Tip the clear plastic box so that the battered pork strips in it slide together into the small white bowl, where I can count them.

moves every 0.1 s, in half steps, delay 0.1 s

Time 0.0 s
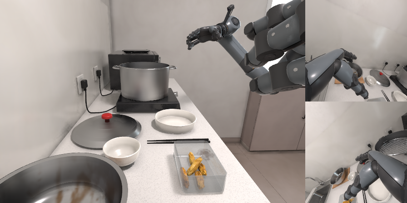C519 R554501440470533410406509534096t517487622i529606624m506607625r482607621e647550459 L536505286476553582597517517096t517513622i529394624m506393625r482393621e635548261

hold
R496506490502498500500t500505502i499494501m500494500r501494500
R488516476504496501500t500511502i499489501m500488500r501488500
R479528459508494501500i499489501m500488500r501489500
R473540442512494500500t500511500i499488500m500488500r501489500
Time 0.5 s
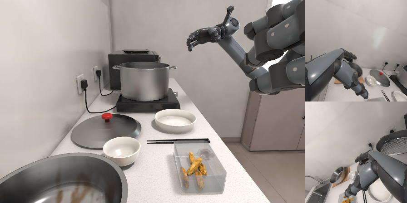C519 R552503436472535410406508532085t517495624i528597625m506598625r483598621e647550458 L536505287476553582597517517096t517513622i529394624m506393625r482393621e635548261

R469548430514492502500t500510500i499488500m500488500r501488500
R466554424515490504500t500510500i499489500m500488500r501489500e487512482
R464558423516488501500t500511500i499489500m500488500r501488500e483512482
R464560423518488501500t500510500i499488500m500488500r501488500e481508485
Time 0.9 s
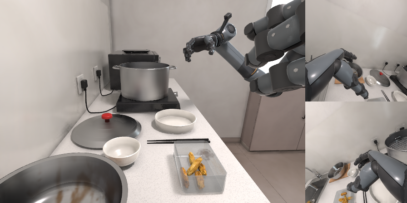C519 R544516419479545413403504525055t517509624i527581625m506581625r484582621e644553454 L536505286476553582597517517096t517513622i529394624m506393625r482393621e635548261

R466560424519488503500t500509500i500495500m500495500r501490500e480506487
R466562424519488503500t500509500i500495500m500495500e478506489
R466566426518488501500t500502499i500496499m500498499e474504490
R466566426518488501500t501512498i499489498m500493499e470504487
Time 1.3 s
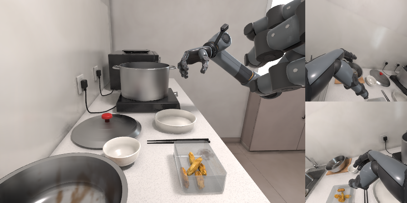C519 R537528404486556418401499517038t517519624i526573625m506574625r485572621e640554452 L536505286476553582597517517096t517513622i529394624m506393625r482393621e635548261

R465568429521488503500t500502500i500499500m500498500e467504485
R467568430521488503500t500508499i500497500m500498500e465502485
R467570430521486503500t499497501i500504501m500502501e463500484
R467572432523486503500e459500482
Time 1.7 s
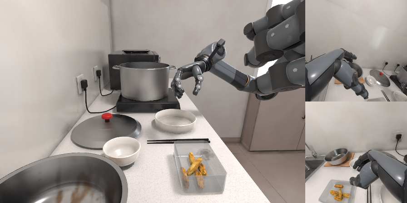C519 R530544388493567426400496506027t517526623i525568624m506570624r485572621e633555449 L536505286476553581597517517096t517513622i529394624m506393625r482393621e635548261

R470572436523486503500e458500480
R471570442521486503500e460498480
R474562451519488503500i500501500e463490494
R480552461517490503500e462482506
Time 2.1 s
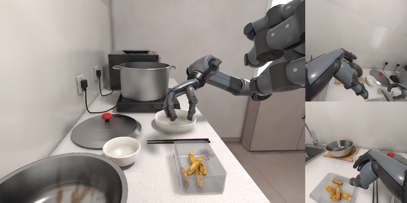C519 R524559375499578437400495494033t517522624i526571625m506572625r485572621e624554445 L535505286476553581597517517096t517513622i529394624m506393625r482393621e635548261

R484542472514492502500e470486503
R489532480510494500500e476488502
R494520489506498501500e485490506
R497508496
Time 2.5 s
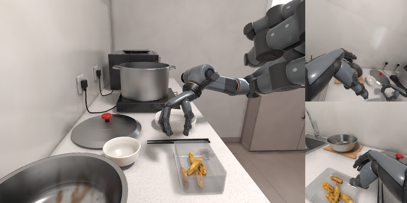C519 R521568369502584445401494488033t517522624i526571625m506572625r485572621e617551446 L535505286476553582597517517096t517513622i529394624m506393625r482393621e635548261

R500500500500500500500
hold
R500500500
R499510496
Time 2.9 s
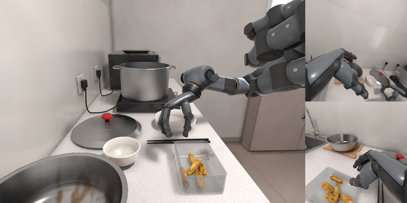C519 R520568369502584446401494488033t517522624i526571625m506572625r485572621e616550446 L536505286476553582597517517096t517513622i529394624m506393625r482393621e635548261

R500524490
R500538488e497496507
R500548486t500502500i500499500m500499500r500499500e495494509
R500546488t500503500r500496500e500502498
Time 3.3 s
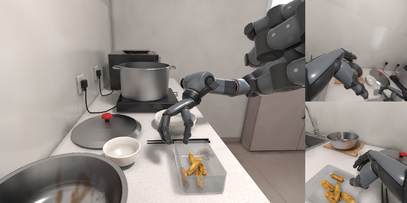C519 R520575367502584446401494488033t517522624i526571625m506572625r485572621e616550446 L536505286476553582597517517096t517513622i529394624m506393625r482393621e635548261

R500538490t501509498i500495499m500497499r501494500e500502498
R501530492t500503500i500497500m500497500r500497500e498498500
R501522494t500504500i500496500m500495500r500494500
R501514496i500496500m500495500r500494500
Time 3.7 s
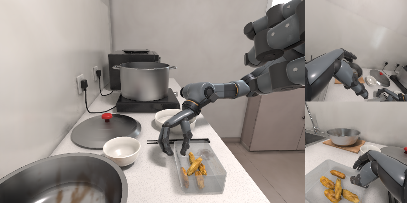C519 R520583364502584446401494488024t517528623i525568624m506569625r486567621e615550446 L536505286476553582597517517096t517513622i529394624m506393625r482393621e635548261

Rt500504500i500495500m500495500
Rt500504500i500496500m500495500
Rt500505499m500499500r500497500
Rt501514496i499492498m500496499r500496500
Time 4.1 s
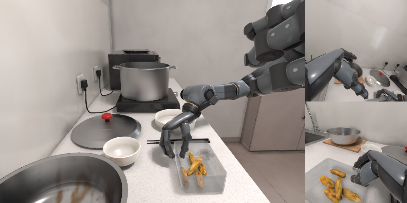C519 R520584364502584446401494488014t517532624i525563625m506562625r486561621e615550446 L536505286476553582597517517096t517513622i529394624m506393625r482393621e635548261

Rt500503500i500495500m500495500r500495500
Rt500500501r501494500
Rt499493502i500503501m500496500r501494500
Rt500495501m500495500
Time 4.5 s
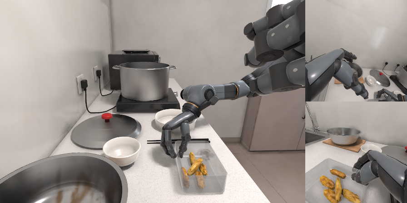C519 R520584364502584446401494488005t517536623i524558625m506558625r487555621e615550446 L536505286476553582597517517096t517513622i529394624m506393625r482393621e635548261

Rm500495500
Rt500503500i500498500m500499500
Rt501516495i499491497m500498498
Rt503527490i499485495m500495497
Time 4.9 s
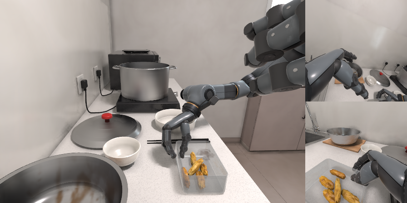C519 R520584364502584446401494488005t517535624i525559625m506554625r487551621e615550446 L536505286476553582597517517096t517513622i529394624m506393625r482393621e635548261

Rt504528487i499484493m500492496r500499500
Rt504525488m500491496r500494497
Rr501493497
hold
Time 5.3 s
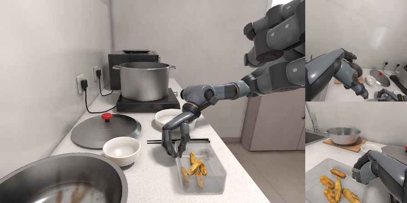C519 R520584364502584446401494488000t517541622i524555624m506553624r487551621e615550446 L536505286476553582597517517096t517513622i529394624m506393625r482393621e635548261

Rr500495498
hold
hold
R500488500
R500474500
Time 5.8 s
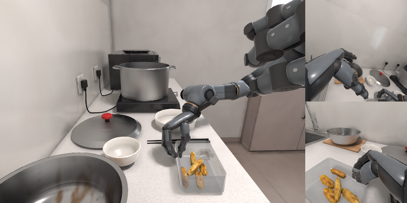C519 R521584364502584445401494488000t517541622i524555624m506553624r487550621e615550446 L536505286476553582597517517096t517513622i529394624m506393625r482393621e635548261

R500462500
R500458500
R500460500
R500468502
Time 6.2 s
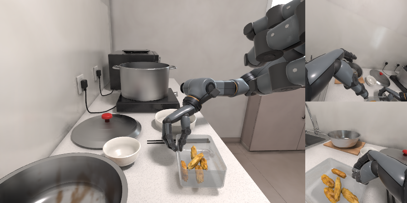C519 R520577364502584446401494488000t517540622i524555624m506553624r487550621e614549447 L536505286476553582597517517096t517513622i529394624m506393625r482393621e635548261

R500482500
R500494500
hold
hold
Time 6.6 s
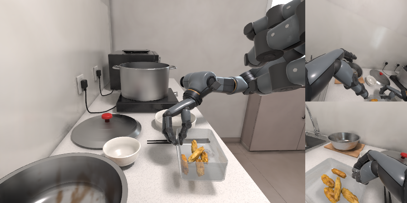C519 R520572364502584446401494488000t517540622i524555624m506553624r487550621e613548448 L536505286476553582597517517096t517513622i529394624m506393625r482393621e635548261

R493482505500500502500e495498497
R481464511503500504500e486492500
R467446519507500507500e470480505
R456436527512500510500e461472508
